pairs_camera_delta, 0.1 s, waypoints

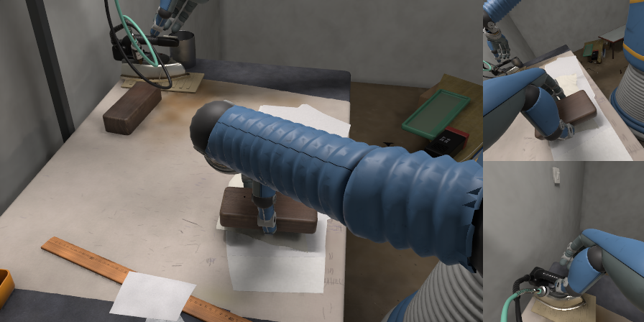R -244 -404 1423, -54 61 58, 10 -64 76, 45, tips 26 39 198, 37 110 200, 7 110 200, -22 112 193. L 57 84 949, 17 78 60, -11 62 -78, 82, tips 27 -21 198, 37 -128 199, 7 -129 199, -22 -129 194. Camera 1497, 0 -80 -60

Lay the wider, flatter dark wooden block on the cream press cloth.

R: position x=+0 y=+0 z=+1 grip=-1 thumb thumb_x=+0 thumb_y=+0 thumb_z=+0 index index_x=+0 index_y=+0 index_z=+0 middle middle_x=+0 middle_y=+0 middle_z=+0 ring ring_x=+0 ring_y=+0 ring_z=+0 | L: position x=+8 y=+17 z=+8 rotation rx=-0.5 ry=+3.2 rz=+1.6 grip=-14 thumb thumb_x=+0 thumb_y=-36 thumb_z=-7 index index_x=+0 index_y=+22 index_z=-3 middle middle_x=+0 middle_y=+11 middle_z=-2 ring ring_x=+0 ring_y=+5 ring_z=-1
